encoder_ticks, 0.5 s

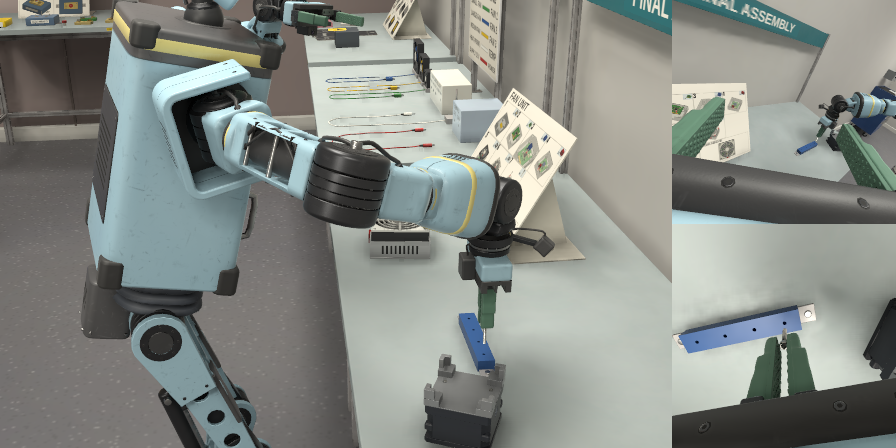R joints 116 80 -119 108 -94 72 43, 383 -467 87, 0 0 -100, -27 -96 0, 8. L joints 44 47 13 134 -79 64 2, 386 216 460, 49 -87 -7, -86 -49 14, 110. Torso joints 489. Base. Camera -220 -1513 756, 29 87 -39, 94 -33 -2
3363,2962,691,3276,977,2869,2543,8,2544,2579,2198,3573,1148,2777,2075,110,489,0,0,2048

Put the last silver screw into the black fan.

3372,2939,723,3344,979,2908,2373,0,2544,2579,2198,3572,1148,2777,2075,110,489,0,0,2048
